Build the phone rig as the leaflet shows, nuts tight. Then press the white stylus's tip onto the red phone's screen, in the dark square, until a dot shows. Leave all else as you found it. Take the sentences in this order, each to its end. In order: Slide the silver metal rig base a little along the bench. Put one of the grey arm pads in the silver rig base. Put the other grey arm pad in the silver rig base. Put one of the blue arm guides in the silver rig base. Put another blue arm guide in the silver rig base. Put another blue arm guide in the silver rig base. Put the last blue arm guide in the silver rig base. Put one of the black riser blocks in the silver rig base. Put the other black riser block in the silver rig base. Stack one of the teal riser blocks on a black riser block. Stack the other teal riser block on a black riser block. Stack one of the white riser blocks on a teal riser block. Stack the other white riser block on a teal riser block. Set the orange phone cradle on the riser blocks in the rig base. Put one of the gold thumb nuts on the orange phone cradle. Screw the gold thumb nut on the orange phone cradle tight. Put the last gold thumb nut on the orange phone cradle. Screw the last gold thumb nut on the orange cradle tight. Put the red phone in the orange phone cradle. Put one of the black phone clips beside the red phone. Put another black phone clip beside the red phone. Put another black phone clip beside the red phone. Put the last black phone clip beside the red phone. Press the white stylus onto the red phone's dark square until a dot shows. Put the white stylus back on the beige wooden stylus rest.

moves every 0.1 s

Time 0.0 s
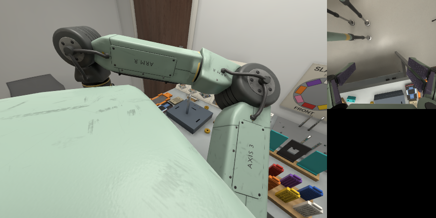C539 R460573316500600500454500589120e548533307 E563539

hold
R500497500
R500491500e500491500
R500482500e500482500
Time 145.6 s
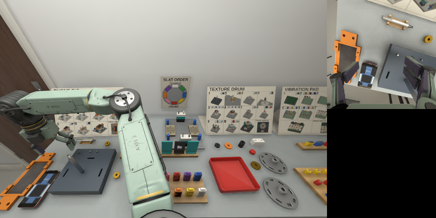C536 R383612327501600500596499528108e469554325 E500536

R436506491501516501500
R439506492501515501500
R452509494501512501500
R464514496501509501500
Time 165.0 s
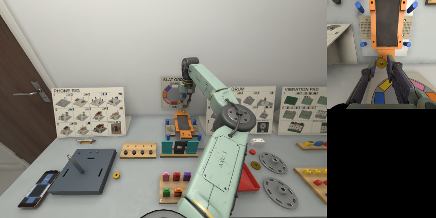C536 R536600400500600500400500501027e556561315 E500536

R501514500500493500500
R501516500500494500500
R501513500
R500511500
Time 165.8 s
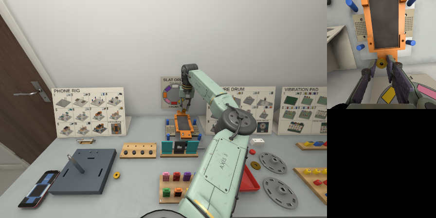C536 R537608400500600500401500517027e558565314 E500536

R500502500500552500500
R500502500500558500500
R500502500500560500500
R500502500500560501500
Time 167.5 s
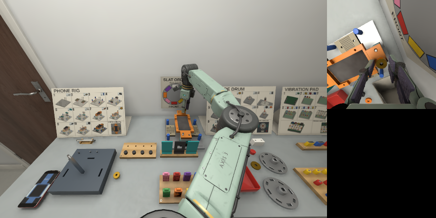C536 R536608400500600500545500589037e558562314 E500536

R500500500500498500500
R500500500500488500500
R500500500500476500500
R500500500500460500500
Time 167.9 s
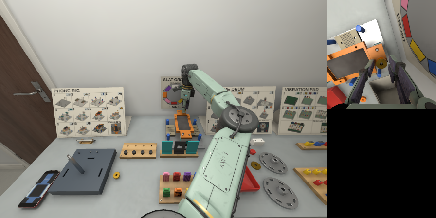C536 R537608400500600500530500595037e558562314 E500536

R500500500500448500500
R500500500500442500500
R500499501500441500500
R500499501500441500500
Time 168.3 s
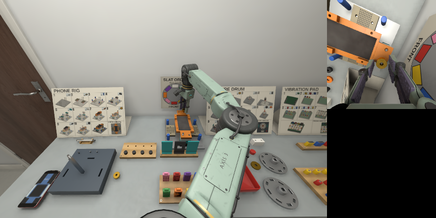C536 R537608400500600500454500589037e558563314 E500536

R500500500500441500500
R500501500500440500500
R500500500500443500500
R500500500500452500500
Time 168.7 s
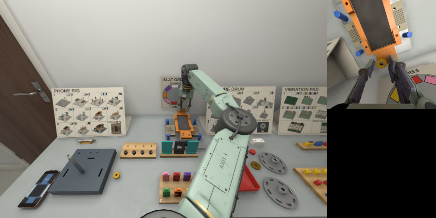C536 R536608400500600500404500527037e558564314 E500536

R500500500500465500480
R500500500500480500500
R500500500
hold
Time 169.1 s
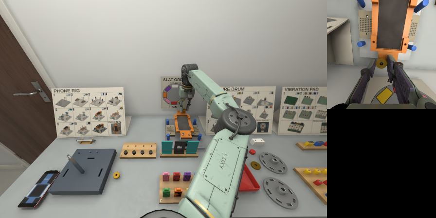C536 R537608400500600500400500493028e558565314 E500536

hold
hold
hold
hold
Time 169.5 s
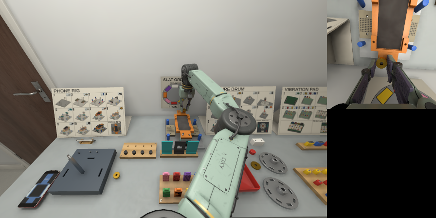C536 R537608400500600500400500494027e558565314 E500536

R500500500500502500500
R500500500500512500500
R500500500500524500500
R500500500500540500500
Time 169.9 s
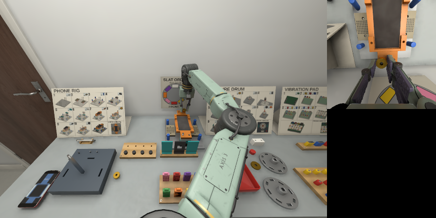C536 R537608400500600500401500510027e558564314 E500536

R500500500500552500500
R500500500500558500500
R500500500500559500500
R500500500500559500500
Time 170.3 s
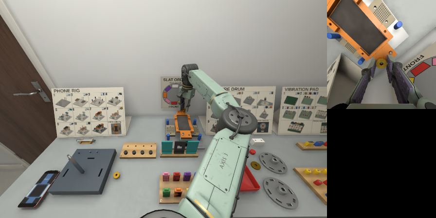C536 R537608400500600500436500576027e558563314 E500536

R500500500500560500500
R500500500500559500500e500502501
R500500500500557500500
R499500500500547500500
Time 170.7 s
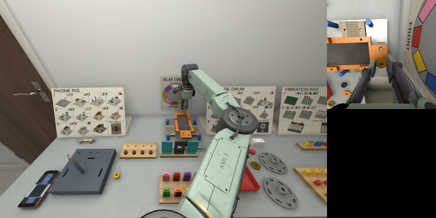C536 R537608400500600500513500599027e558563314 E500536

R499500500500535500500
R499500500500519500500
hold
hold
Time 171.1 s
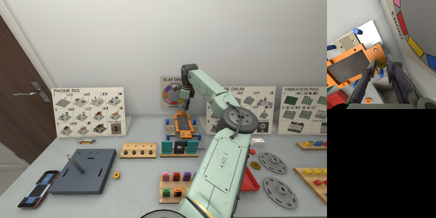C536 R537608400500600500545500589027e558563314 E500536

hold
R500500501500500500514
R500500501500500500510
hold
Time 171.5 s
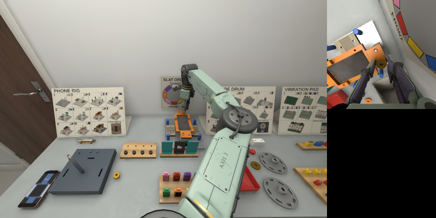C536 R536608401500600500545500589030e558563314 E500536

R500500500
hold
hold
R500500500500494500500
R500500500500483500500
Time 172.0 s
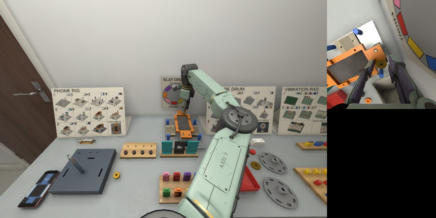C536 R536608401500600500542500591037e558563314 E500536

R500500500500467500500
R501500500500453500500
R501500500500445500500
R500501500500441500500
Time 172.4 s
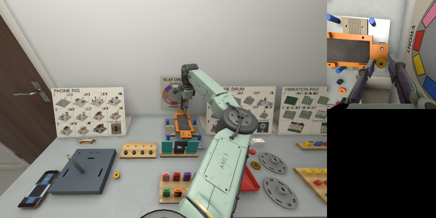C536 R537608400500600500484500599037e558564314 E500536

R499501500500441500500
R499500500500441500500
R500500500500441500500
R500500500500440499500
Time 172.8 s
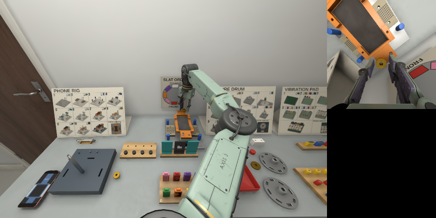C536 R536608400499600500416499555037e558565314 E500536

R500500500500447499500
R500500500500459500500
R501500500500473500480
R501500500500487500500
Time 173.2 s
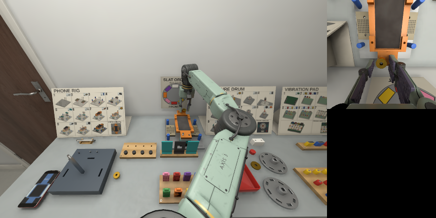C536 R537608400500600500400500497037e558565314 E500536

hold
hold
hold
hold
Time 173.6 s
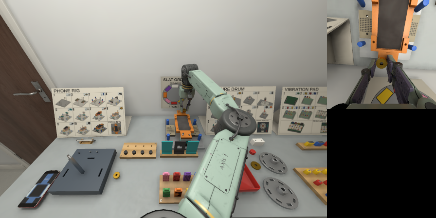C536 R537608400500600500400500494027e558565314 E500536

hold
hold
R500500500500506500500
R500500500500517500500
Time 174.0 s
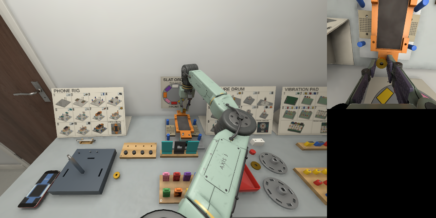C536 R537608400500600500400500494027e558565314 E500536

R500500500500532500500
R500500500500547500500
R500500500500555500500
R500500500500559500500
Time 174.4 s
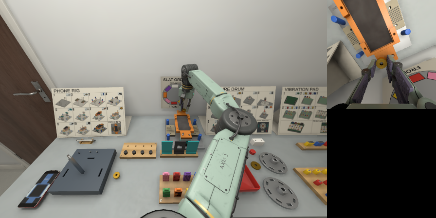C536 R537608400500600500415500553027e558564314 E500536

R500500500500559500500
R500500500500559500500
R500500500500559500500
R500500500500559500500
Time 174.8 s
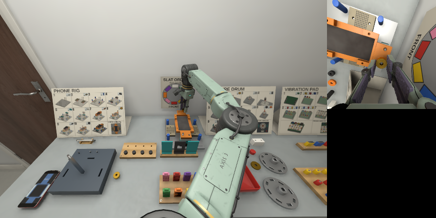C536 R537609400500600500482500598027e558563314 E500536

R500500500500554500500
R500500500500542500500
R500500500500527500500
R500500500500513500500
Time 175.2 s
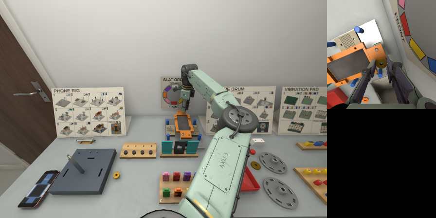C536 R537609400500600500542500591027e558562314 E500536

hold
hold
R500500500500500500515
R500500500500500500510
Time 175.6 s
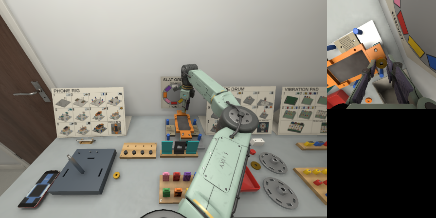C536 R537609400500600500545500589028e558562314 E500536

hold
hold
R500500500500498500500
R500500500500488500500
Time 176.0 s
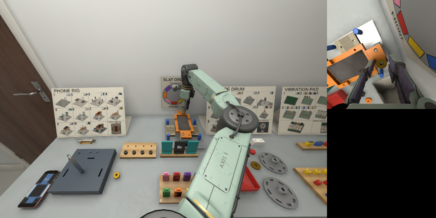C536 R537609400500600500545500589037e558562314 E500536

R500500500500475500500
R500500500500460500500
R500500500500449500500
R500500500500443500500
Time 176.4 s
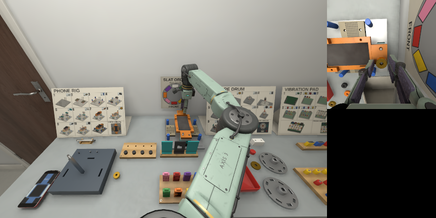C536 R537609400500600500495500600037e558563314 E500536

R500500500500440500500
R500500500500440500500
R500500501500440500500
R500500501500442500500
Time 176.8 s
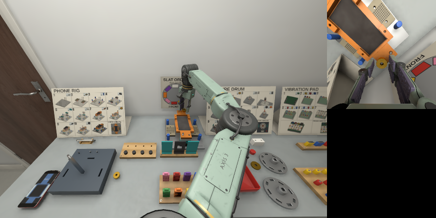C536 R537608400500600500422500562037e558564314 E500536

R499500500500443500500
R499500500500452500500
R500500500500465500480
R501500500500481499500
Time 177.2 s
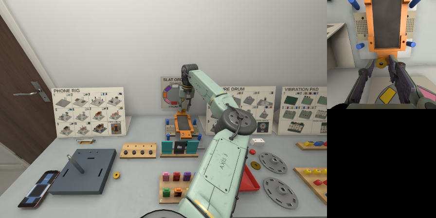C536 R536608400499600500400499500036e558565314 E500536

hold
hold
R500500500
hold
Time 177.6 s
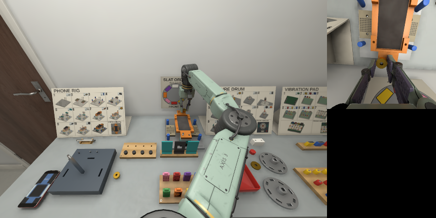C536 R537609400500600500400500494027e558565314 E500536

R500500500500500500500
hold
R500500500500502500500
R500500500500512500500
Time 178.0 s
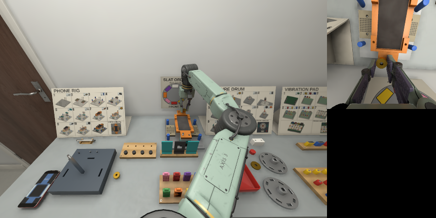C536 R537609400500600500400500495027e558565314 E500536

R500500500500524500500
R500500500500540500500
R500500500500552500500
R500500500500558500500
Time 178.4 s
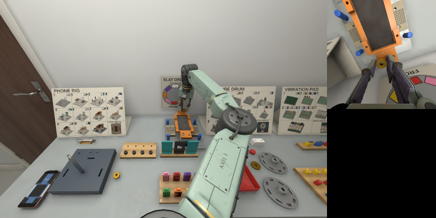C536 R537609400500600500410500544027e558564314 E500536

R500500500500559500500
R500500500500558500500
R500500500500559500500
R499500500500559500500e500501500
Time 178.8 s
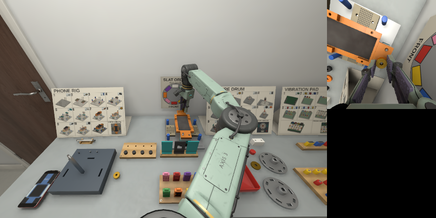C536 R537609400500600500472500596027e558563314 E500536

R499500500500558500500
R499500500500548500500
R500500501500536500500
R500500501500519500500
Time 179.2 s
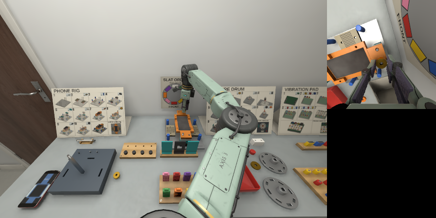C536 R536609400500600500534500594027e557563314 E500536

R500500501500507500500
hold
hold
R500500501500500500514
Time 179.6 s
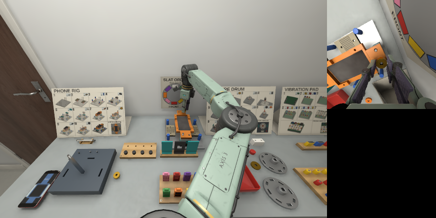C536 R537609400500600500545500589027e557563314 E500536

R500500501500500500510
hold
R500500500
R500500499500498500500
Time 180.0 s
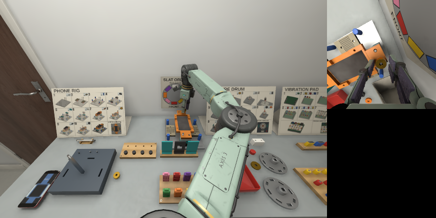C536 R537609401500600500545500589037e557563314 E500536

R500500499500488500500
R500500500500475500500
R500500500500459500500
R500500500500448500500
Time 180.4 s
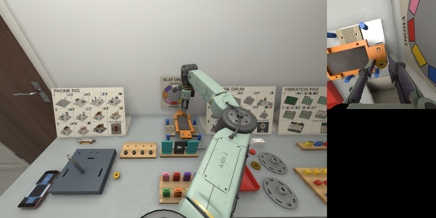C536 R536609400500600500513500599037e557563314 E500536

R500500500500443500500
R500500500500441500500
R500501500500441500500
R500501500500440500500
